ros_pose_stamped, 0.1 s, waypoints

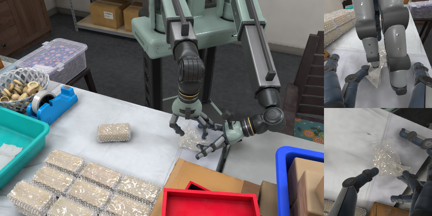R 543 -326 55, -1 -3 -100, 39 92 -3, 74, tips 0 -7 144, 12 103 128, -12 65 147. L 572 -281 22, -38 -81 -45, -86 49 -15, 120, tips 0 88 138, 12 -90 139, -12 -9 146. Camera 1093 -623 692, -71 28 -65, 37 93 -1
right_pose: {position: {x: 0.5428, y: -0.3264, z: 0.0546}, orientation: {x: -0.202, y: -0.979, z: 0.015, w: 0.003}}
right_gripper: {position: 0.0742}
right_thumb: {thumb_x: 0.0000, thumb_y: -0.0069, thumb_z: 0.1441}
right_index: {index_x: 0.0115, index_y: 0.1034, index_z: 0.1280}
right_middle: {middle_x: -0.0115, middle_y: 0.0654, middle_z: 0.1466}
left_pose: {position: {x: 0.5716, y: -0.2806, z: 0.0220}, orientation: {x: 0.394, y: -0.755, z: 0.317, w: 0.417}}
left_gripper: {position: 0.1204}
left_thumb: {thumb_x: 0.0000, thumb_y: 0.0881, thumb_z: 0.1384}
left_index: {index_x: 0.0115, index_y: -0.0895, index_z: 0.1387}
left_middle: {middle_x: -0.0115, middle_y: -0.0093, middle_z: 0.1458}

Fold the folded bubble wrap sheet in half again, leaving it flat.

right_pose: {position: {x: 0.5504, y: -0.3241, z: 0.0330}, orientation: {x: -0.201, y: -0.979, z: 0.012, w: 0.003}}
right_gripper: {position: 0.0743}
right_thumb: {thumb_x: 0.0000, thumb_y: -0.0066, thumb_z: 0.1443}
right_index: {index_x: 0.0115, index_y: 0.1032, index_z: 0.1281}
right_middle: {middle_x: -0.0115, middle_y: 0.0662, middle_z: 0.1465}
left_pose: {position: {x: 0.5706, y: -0.2808, z: 0.0206}, orientation: {x: 0.393, y: -0.756, z: 0.317, w: 0.417}}
left_gripper: {position: 0.1214}
left_thumb: {thumb_x: 0.0000, thumb_y: 0.0876, thumb_z: 0.1384}
left_index: {index_x: 0.0115, index_y: -0.0897, index_z: 0.1385}
left_middle: {middle_x: -0.0115, middle_y: -0.0099, middle_z: 0.1464}
